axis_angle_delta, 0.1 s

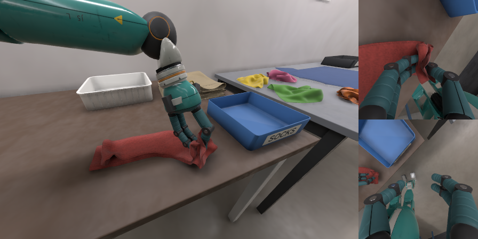R 415 -316 281, 0 1 -100, -20 -98 -1, 55, tips 0 -37 145, 12 35 147, -12 35 147. L 403 -1 44, -22 -39 -90, -44 -78 45, 3, tips 0 16 147, 12 -5 147, -12 -4 147. Base. Head 8 35. Camera 195 12 257, 81 11 -57, 14 -99 0

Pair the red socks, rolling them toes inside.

right position: 0.0 0.0 0.0; gripper: 5.5; thumb: 0.0 0.0 0.0; index: 0.0 0.0 0.0; middle: 0.0 0.0 0.0
left position: 0.3 0.4 0.0; rotation: -0.86 0.50 0.06 8.9; gripper: 0.0; thumb: 0.0 -2.9 -1.5; index: 0.0 1.9 -1.1; middle: 0.0 2.0 -1.1
base: 0.0 0.0 0.0
